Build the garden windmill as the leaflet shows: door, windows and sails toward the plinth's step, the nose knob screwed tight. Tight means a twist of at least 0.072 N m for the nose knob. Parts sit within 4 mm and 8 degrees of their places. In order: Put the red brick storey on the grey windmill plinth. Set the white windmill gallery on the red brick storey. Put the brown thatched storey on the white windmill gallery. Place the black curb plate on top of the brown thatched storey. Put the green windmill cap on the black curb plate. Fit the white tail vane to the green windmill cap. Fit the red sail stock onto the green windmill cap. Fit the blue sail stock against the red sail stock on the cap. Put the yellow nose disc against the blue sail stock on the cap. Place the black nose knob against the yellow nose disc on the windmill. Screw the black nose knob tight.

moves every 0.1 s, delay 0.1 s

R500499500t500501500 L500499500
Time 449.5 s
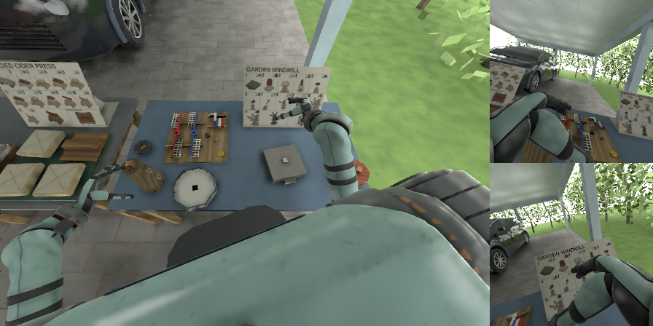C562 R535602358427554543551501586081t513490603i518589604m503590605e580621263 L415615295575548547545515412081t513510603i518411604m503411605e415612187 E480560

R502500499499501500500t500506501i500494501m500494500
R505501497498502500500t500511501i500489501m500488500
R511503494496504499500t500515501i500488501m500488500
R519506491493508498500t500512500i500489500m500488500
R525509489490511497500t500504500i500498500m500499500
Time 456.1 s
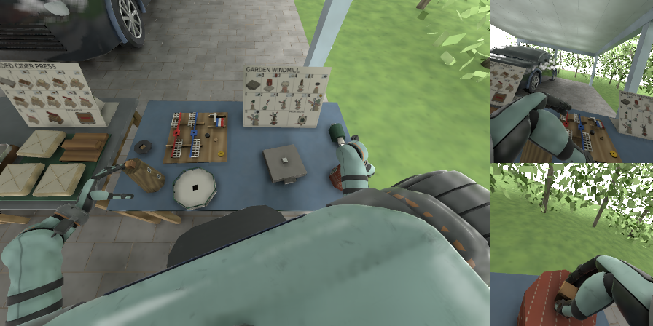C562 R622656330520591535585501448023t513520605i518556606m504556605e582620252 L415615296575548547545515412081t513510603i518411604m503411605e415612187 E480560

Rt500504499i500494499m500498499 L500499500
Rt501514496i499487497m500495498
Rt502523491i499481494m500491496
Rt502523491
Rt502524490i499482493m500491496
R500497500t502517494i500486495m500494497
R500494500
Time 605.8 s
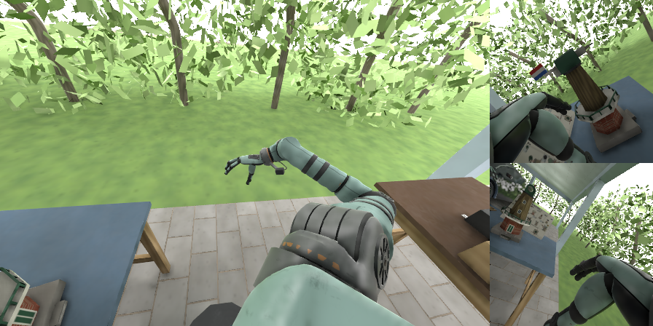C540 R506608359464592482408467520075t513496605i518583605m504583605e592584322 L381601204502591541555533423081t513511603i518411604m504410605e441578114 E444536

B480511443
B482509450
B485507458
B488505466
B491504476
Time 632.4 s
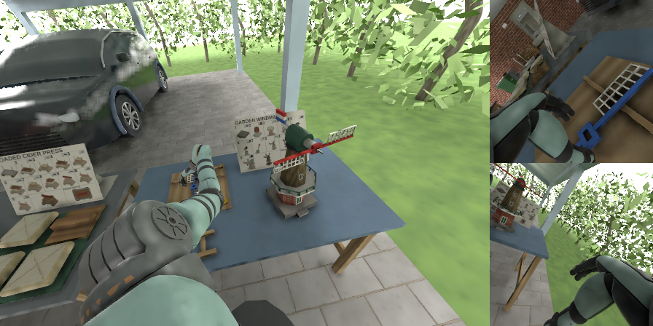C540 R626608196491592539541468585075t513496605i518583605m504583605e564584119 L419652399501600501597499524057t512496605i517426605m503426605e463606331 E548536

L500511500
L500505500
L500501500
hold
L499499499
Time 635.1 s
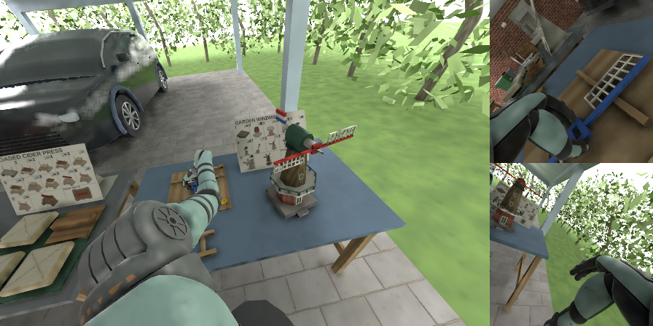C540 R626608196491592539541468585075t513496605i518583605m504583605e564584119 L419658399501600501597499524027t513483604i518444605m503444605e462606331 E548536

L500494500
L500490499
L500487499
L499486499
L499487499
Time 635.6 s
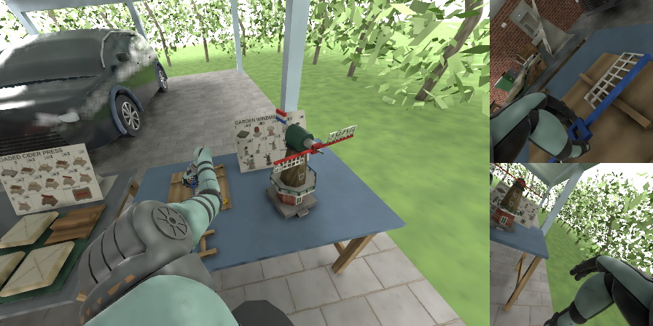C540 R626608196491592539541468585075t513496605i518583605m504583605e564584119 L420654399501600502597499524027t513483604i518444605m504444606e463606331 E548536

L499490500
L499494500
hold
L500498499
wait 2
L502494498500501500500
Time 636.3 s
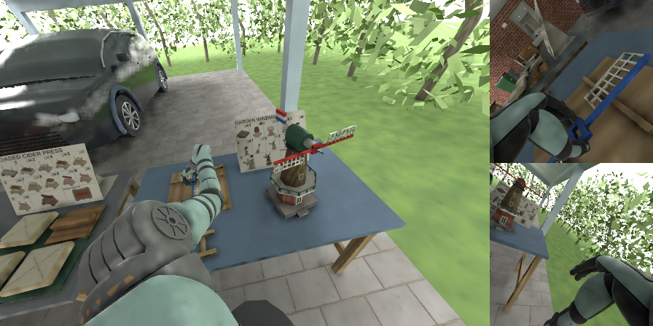C540 R626608196491592539541468585075t513496605i518583605m504583605e564584119 L420651399501600501597499524027t513483604i518444605m504444606e464606331 E548536

L505487497501502501500
L510478494502504501500
L514469491503507501500
L518462489504508502500
L521457487504509503500e520510486
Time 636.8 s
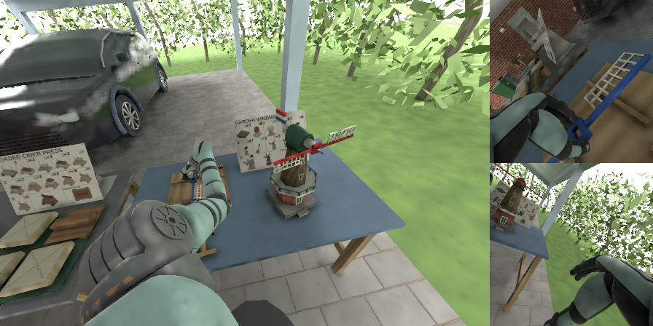C541 R626608196491592539541468585075t513496605i518583605m504583605e564584119 L424642396500600505599499517027t513483604i518444605m504444606e470609327 E548536

L522455485504510503500e518508487
L522454485504510503500e519504489
L522454485503509503500e518500493
L522454485503509503500
L522455487503509504500
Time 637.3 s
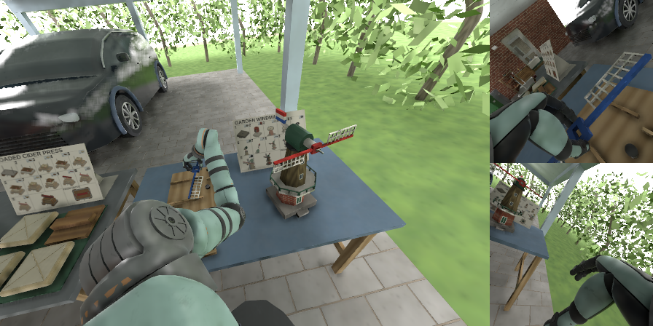C540 R626608196491592539541468585075t513496605i518583605m504583605e564584119 L436617389496599514600504499027t513483604i518444605m504444606e481613321 E548536

L522456487503510504500
L523456488504510504500
L523457488504509504500e513492503
L525459486503510505500e512493502
L527463484504511505500e513495498
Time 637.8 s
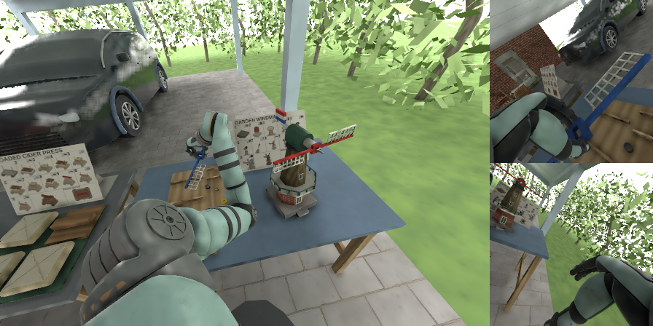C540 R626608196491592539541468585075t513496605i518583605m504583605e564584119 L449593382491597523597513481027t513483604i518444605m504444606e489610320 E548536

L529469482504512506500
L531475480504514507500
L533478479505515508500
L533480479505515509500
L533482478505514509500e503506487
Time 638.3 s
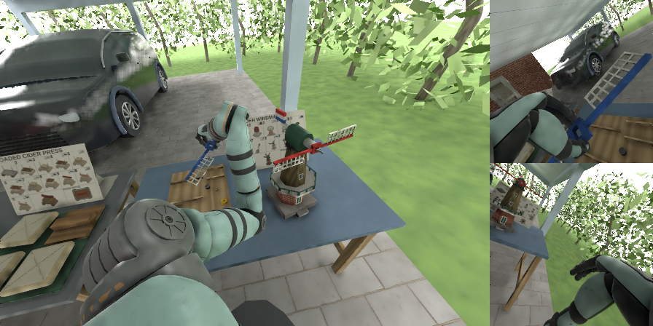C540 R626608196491592539541468585075t513496605i518583605m504583605e564584119 L464578373487594533589526462027t513483604i518444605m504444606e496610316 E548536

L535483478505514509500e503505489
L535483479504514510500e505503490
L535482479504514511500e506500493
L535481480504514511500e507498495
L535482480504514511500e509496497
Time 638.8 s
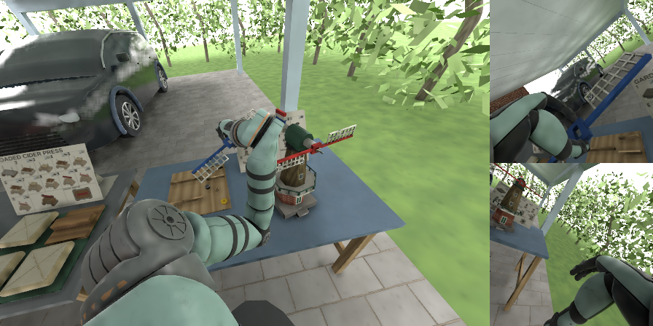C540 R626608196491592539541468585075t513496605i518583605m504583605e564584119 L486567360479586548566548442027t513483604i518444605m504444606e498612310 E548536

L535481479504514511500e511494498
L534481479503513512500e512492499
L534481479503512513500
L534482479503512513500
L534482479503512513500
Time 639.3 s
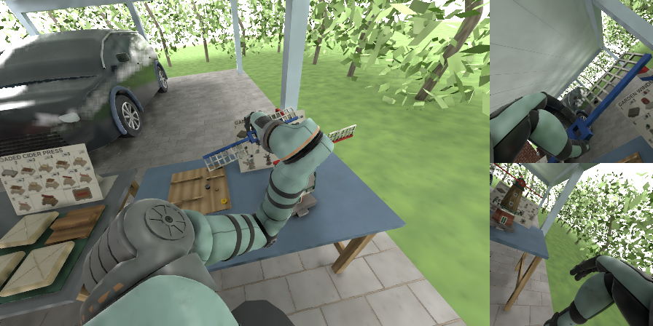C540 R626608196491592539541468585075t513496605i518583605m504583605e564584119 L505557348474576559537564433027t513483604i518444605m504444606e504609309 E548536

L534481478503512513500
L534481477503511514500
L534482476503511514500e517485498
L533482476503511514500t502483496m500507497
L533482478503510515500
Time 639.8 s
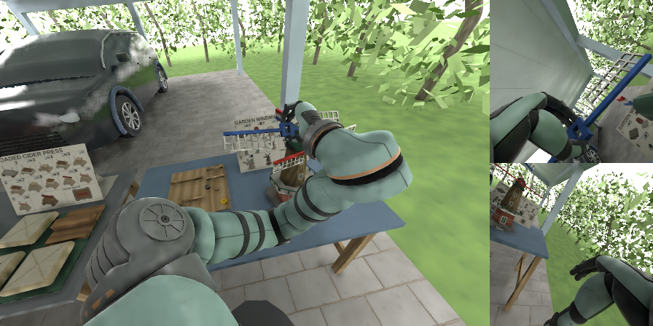C540 R625608196491592539541468585075t513496605i518583605m504583605e564584119 L525547336469565569504574433027t513483604i518444605m504444606e513602307 E548536

L532485481502510515500
L529490485502510515500
L522498492503509516500
L516507499503508516500
L512515505502508516500
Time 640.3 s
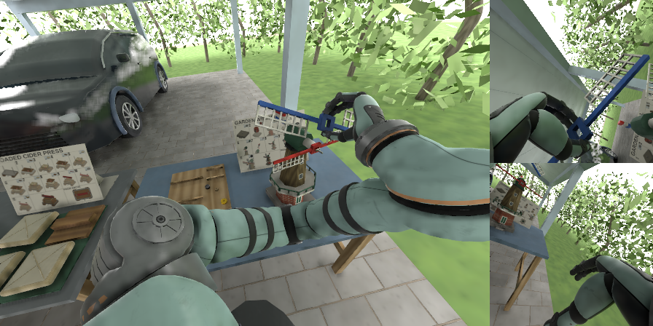C540 R625608197491592539541468585075t513496605i518583605m504583605e563584119 L541541327465552578470573439027t514484604i518444605m504444605e519596305 E548536

L508519509501508517500
L506520509502507517500e481510516
L506520508502506516500
L507520509501506516500
L507520510501505517500
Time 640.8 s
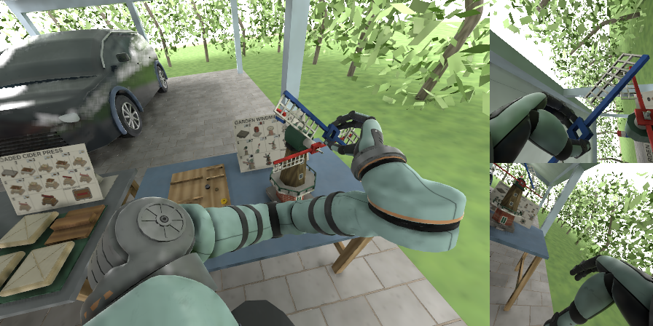C540 R625608196491592539541468585075t513496605i518583605m504583605e564584119 L546550330462538584443563446027t514484604i518444605m504444605e510602312 E548536

L506520510501504517500
L505520510501504517500
L505521511501504517500
L506521511501503517500
L507521510501502518500e487498512
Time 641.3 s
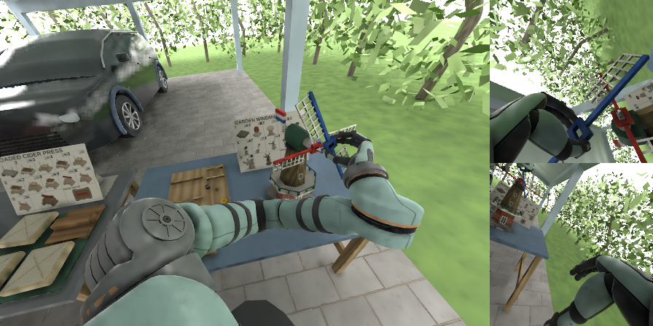C540 R625608196491592539541468585075t513496605i518583605m504583605e564584119 L550563337459520589420538454027t514484604i518444605m504444605e500605318 E548536

L507522509501502518500
L505522509501502517500t500483497m500506498
L504520509500502516500
L502516509500502513500
L501511509500501510500
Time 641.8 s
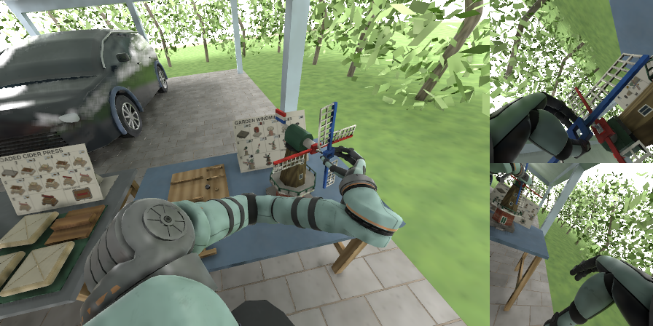C540 R626608196491592539541468585075t513496605i518583605m504583605e564584119 L554575342458504591410510458027t514484605i518444605m504444605e494604324 E548536

L500506507500501506500
L498502504500501503500
L498500502
hold
hold
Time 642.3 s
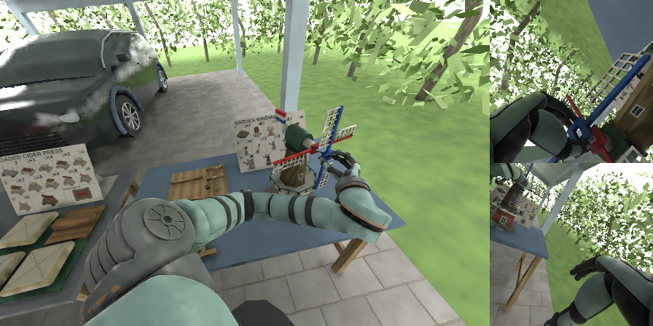C540 R626608196491592539541468585075t513496605i518583605m504583605e564584119 L555579345459499591409500459027t513484605i518444605m504444605e491604326 E548536

hold
hold
L498498500
L497498500
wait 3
L498499501
L498499502500499500500
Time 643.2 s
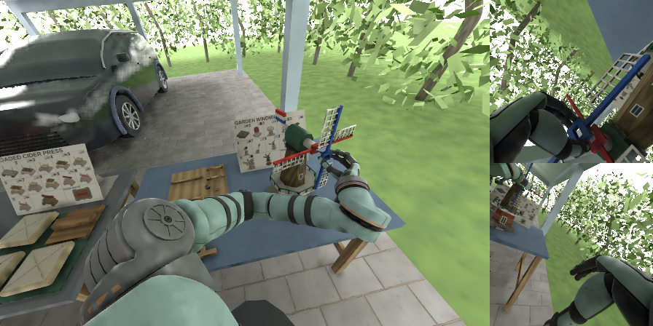C540 R626608196491592539541468585075t513496605i518583605m504583605e564584119 L555579345459499591409500459027t513484605i518444605m504444605e491604326 E548536

L498499503499499500500
L497498504
L497498505499499500500
L497498505
L497499505
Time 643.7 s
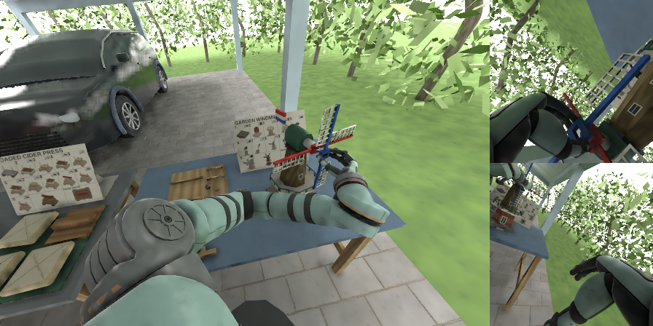C540 R626608196491592539541468585075t513496605i518583605m504583605e564584119 L554579347458500591409499458027t513484605i518444605m504444605e491604326 E548536

L496499505
L496498505
L496498505
L496499505
L496499505
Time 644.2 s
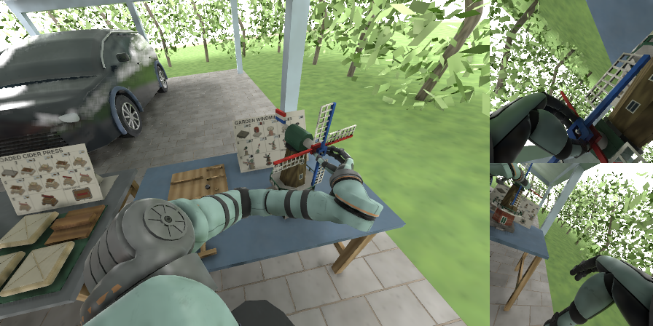C540 R626608196491592539541468585075t513496605i518583605m504583605e564584119 L553579350457500591409499457027t513484605i518444605m504444605e489603328 E548536

L497499505
L497499505
L496499505t499483496i499509498e497496506
L496499505
L497499505
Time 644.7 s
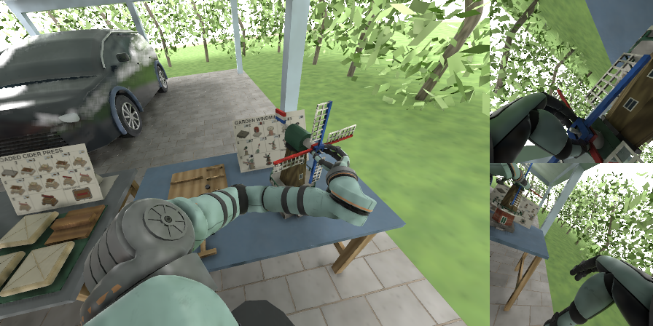C540 R626608196491592539541468585075t513496605i518583605m504583605e564584119 L551579353458500591409499458027t513484605i518444605m504444605e487602330 E548536

L498498503
L498499500
hold
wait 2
L499498500
hold
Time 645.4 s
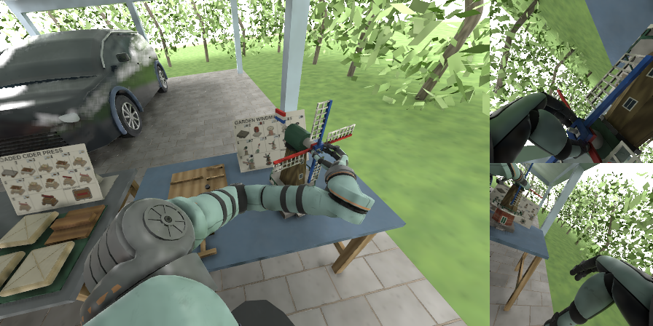C540 R625608196491592539541468585075t513496605i518583605m504583605e564584119 L551579354458500591409499458027t512483605i517444605m504444605e486601331 E548536

Lt502483496
Lt502485497i500508498m500506498
Lt501493499i500504499m500503499
Lt499500500i500499500m500499500
Lt499501500
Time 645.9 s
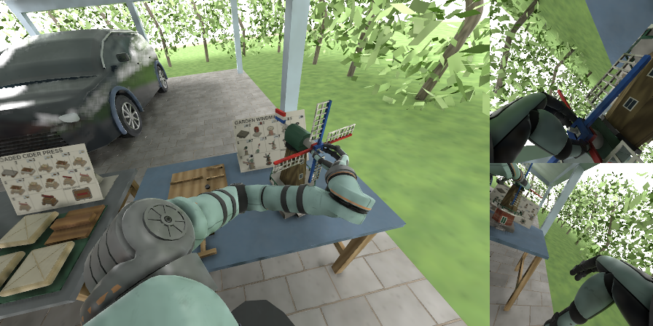C540 R625608196491592539541468585075t513496605i518583605m504583605e564584119 L551579353458500591409499458028t513484605i518444605m504444606e486601331 E548536

Lt499502500i500498500m500498500
Lt499502500i500498500m500498500
Lt500504500i500496500m500496500
Lt500508500i500490500m500489500
Lt500510500i500486500m500486500
Lt500506500
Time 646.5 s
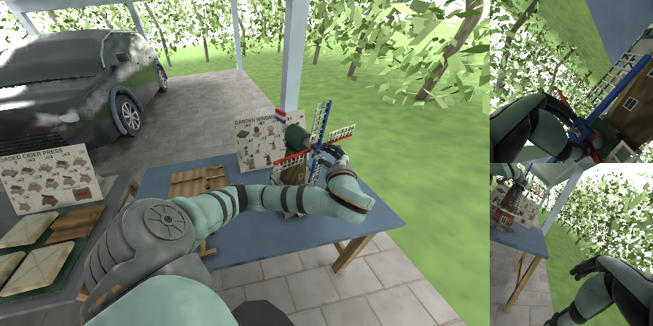C540 R626608196491592539541468585075t513496605i518583605m504583605e564584119 L551579353458500591409499458038t512489605i518438606m504438606e487601331 E548536

hold
hold
hold
L499499497
L501499492
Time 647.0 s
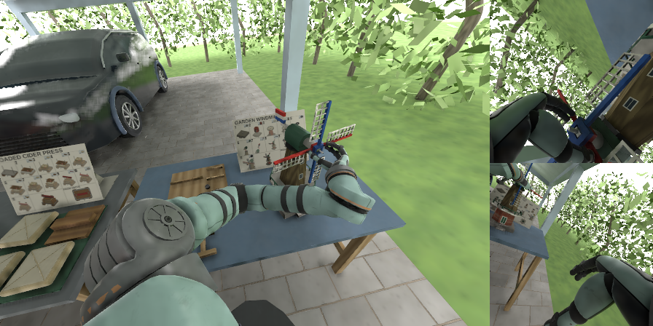C540 R626608196491592539541468585075t513496605i518583605m504583605e564584119 L551579353458500591409499458056t512495605i518427606m504427606e487601331 E548536

L508498485499500500500
L515496477498500499500
L524494473497500497500
L532491473495499494500
L539489475493499492500e543489474
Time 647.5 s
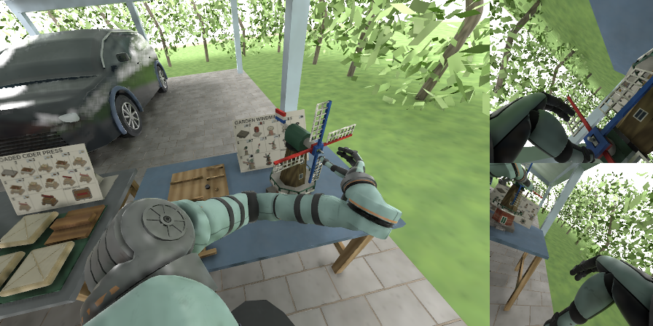C540 R626608196491592539541468585075t513496605i518583605m504583605e564584119 L559578344457504590410500457056t512495605i518427606m504427606e497603323 E548536

L545488478492500491500
L545488481491500490500
L541489482491500490500
L526497485491500489500
L508507489490500489500e506498488
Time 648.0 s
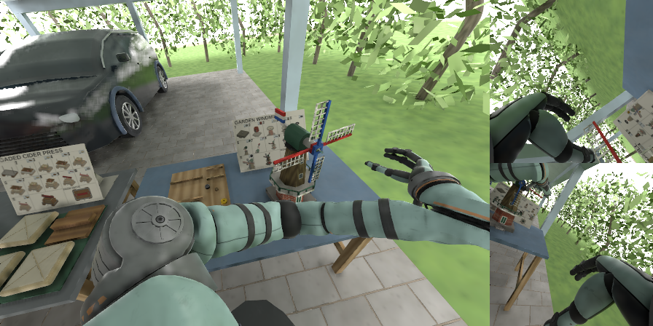C540 R625608196491592539541468585075t513496605i518583605m504583605e563584119 L583573332457525587412508454056t512495605i518427606m504427606e520594307 E548536

L487517496489499489500e491512499
L470526501489498489500e477528502
L461531504489498489500
L458532506489497489500
L458531505489496490500
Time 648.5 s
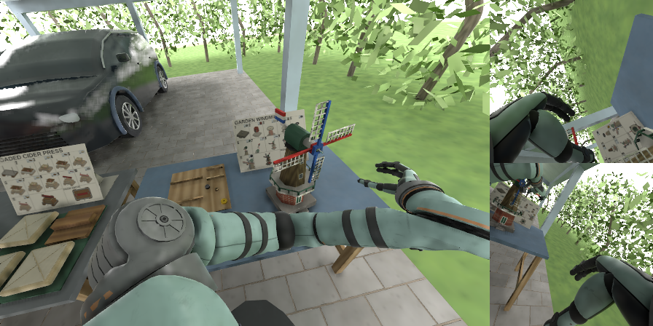C540 R625608196491592539541468585075t513496605i518583605m504583605e563584119 L578583329462548580415516450056t512495605i518427606m504427606e513604304 E548536

L458531505489495490500
L457533505489495490500
L456534505489495491500e455525494
L456534505489495491500
L456534505489495491500
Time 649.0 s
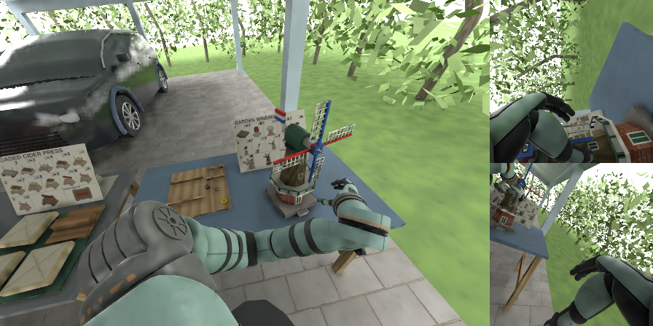C540 R625608196491592539541468585075t513496605i518583605m504583605e564584119 L553605331471572563423521440056t512495605i518427606m504427606e490621300 E548536

L456534505489494491500
L457533506488494492500
L458533505488494492500
L459533505488494492500
L458533505488495492500
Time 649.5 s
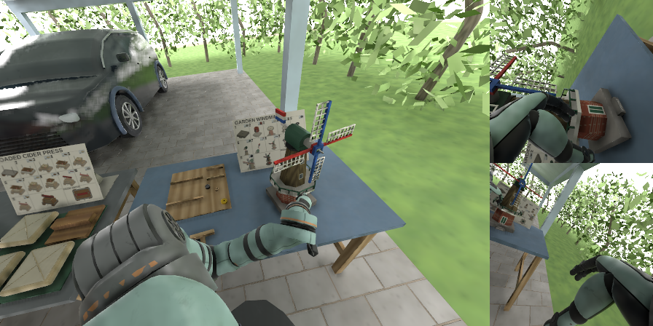C540 R626608196491592539541468585075t513496605i518583605m504583605e564584119 L533623333479587544432520429056t512495605i518427606m504427606e461629294 E548536

L457534505488495492500
L457531507489494493500
L458526511489494494500e450483496
L459520518491496495500
L459514525493497496500
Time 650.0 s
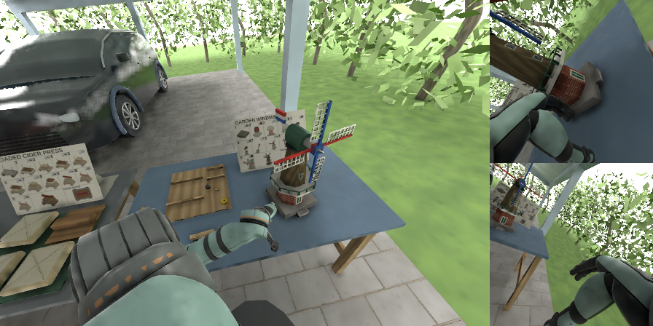C540 R626608196491592539541468585075t513496605i518583605m504583605e564584119 L508643336490597520444511418056t512495605i518427606m504427606e430623289 E548536

L459509529494497497500
L459505533495497497500
L459504535496498498500
L459504536496498498500
L459503536496498498500
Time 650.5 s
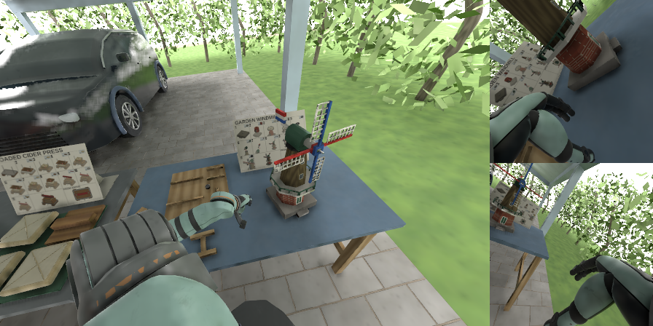C540 R626608196491592539541468585075t513496605i518583605m504583605e564584119 L485648352495600508449504414056t512495605i518427606m504427606e410609293 E548536

L459502537496498498500
L463502534496498498500
L468502529497498499500
L476501522498498499500
L485500513
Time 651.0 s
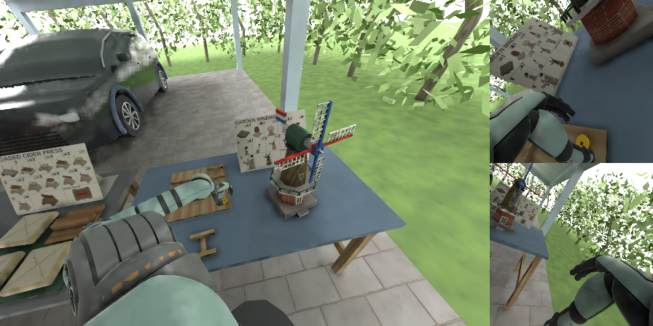C540 R626608196491592539541468585075t513496605i518583605m504583605e565584119 L465650370499600500452499412056t512495605i518427606m504427606e401594301 E548536

L492499506
hold
hold
hold
hold
L501499500
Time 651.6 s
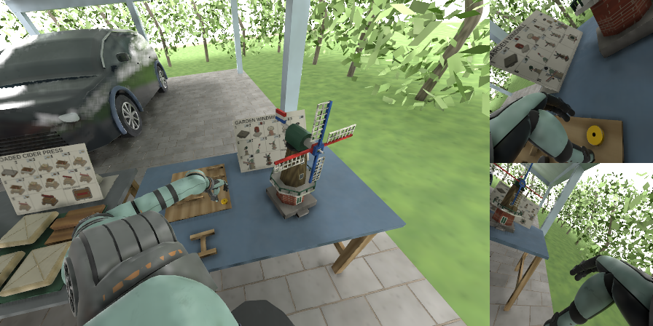C540 R626608196491592539541468585075t513496605i518583605m504583605e565584119 L460651374500600499453499412056t512495605i518427606m504427606e400592302 E548536

hold
L501499500
hold
hold
hold
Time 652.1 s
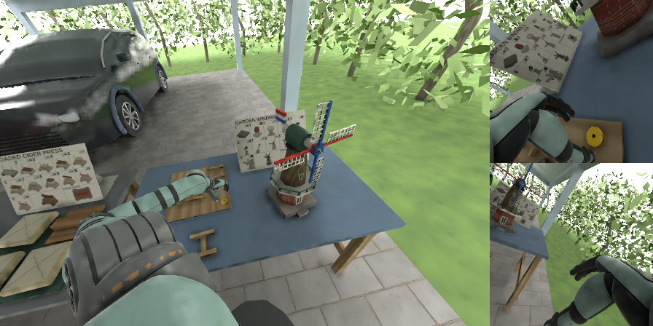C540 R626608196491592539541468585075t513496605i518583605m504583605e565584119 L461651374500600499453499412056t512495605i518427606m504427606e400592302 E548536

Li500499500m500502499
Lt501504500i499494500m500514494
Lt501510500i497489500m500531479
Lt501514498i496489499m501533465
Lt500512498i496490498m503521466
hold
Lm500502492
